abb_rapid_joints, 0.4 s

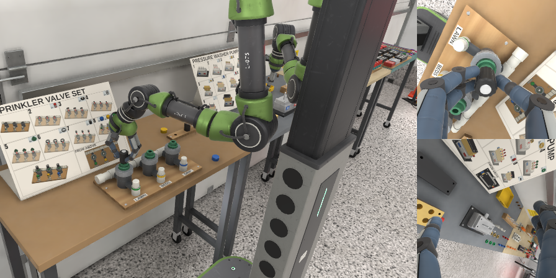R joints 41 -10 125 0 -110 0, 388 -486 261, 53 -46 -71, 53 -47 71, 126, tips 0 -75 146, 12 74 147, -12 74 147. L joints 16 -21 114 -11 -55 -162, 381 323 132, 0 0 -100, 86 50 0, 21, tips 0 20 145, 12 -18 146, -12 -18 146. Torso joints 843. Camera -433 893 792, 55 -67 -50, -73 -67 11
T_ROB_R: MoveAbsJ [40.8,-10.1,125.2,0.2,-110.2,0.2], vmax, fine, tool0;
T_ROB_R: g_MoveTo 126.1;
T_ROB_R: Set_thumb [0.0,-74.9,145.6];
T_ROB_R: Set_index [11.5,73.7,146.7];
T_ROB_R: Set_middle [-11.5,73.7,146.7];
T_ROB_L: MoveAbsJ [15.7,-20.6,114.5,-11.1,-55.1,-162.4], vmax, fine, tool0;
T_ROB_L: g_MoveTo 21.1;
T_ROB_L: Set_thumb [0.0,20.2,144.8];
T_ROB_L: Set_index [11.5,-17.8,145.6];
T_ROB_L: Set_middle [-11.5,-18.2,146.0];
Set_torso [842.7];

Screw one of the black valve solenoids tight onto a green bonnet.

T_ROB_R: MoveAbsJ [40.8,-10.1,125.1,0.2,-110.1,0.3], vmax, fine, tool0;
T_ROB_R: Set_index [11.5,73.6,146.8];
T_ROB_R: Set_middle [-11.5,73.6,146.8];
T_ROB_L: MoveAbsJ [15.8,-20.8,114.7,-11.0,-55.2,-162.5], vmax, fine, tool0;
T_ROB_L: g_MoveTo 24.8;
T_ROB_L: Set_thumb [0.0,22.4,145.0];
T_ROB_L: Set_index [11.5,-20.2,146.0];
T_ROB_L: Set_middle [-11.5,-20.5,146.2];
